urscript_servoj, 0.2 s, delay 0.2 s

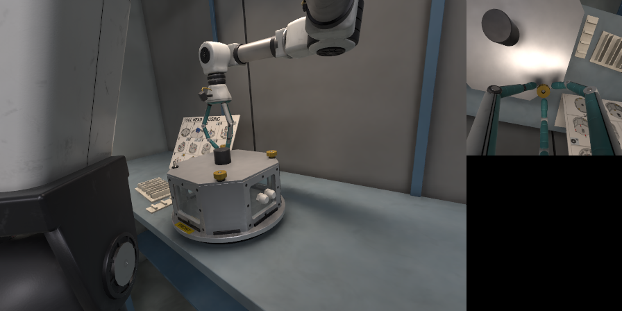R joints 81 36 -79 80 -99 93 -164, 591 -135 182, 0 0 -100, 89 46 0, 38, tips 0 -26 199, 22 12 199, -22 13 199. Torso joints 423. Base. Camera -143 -169 328, 97 1 -25, -2 -99 -10
servoj([1.4057, 0.6220, -1.3852, 1.3925, -1.7299, 1.6218, -2.8652])
rq_move(200)
set_thumb([0.000, -0.026, 0.199])
set_index([0.022, 0.012, 0.199])
set_middle([-0.022, 0.013, 0.199])
set_torso([0.423])
set_base([0.000, 0.000, 0.0000])

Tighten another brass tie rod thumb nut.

servoj([1.4059, 0.6171, -1.3854, 1.3890, -1.7340, 1.6273, -2.7982])
rq_move(217)
set_thumb([0.000, -0.019, 0.199])
set_index([0.017, 0.009, 0.199])
set_middle([-0.016, 0.009, 0.199])
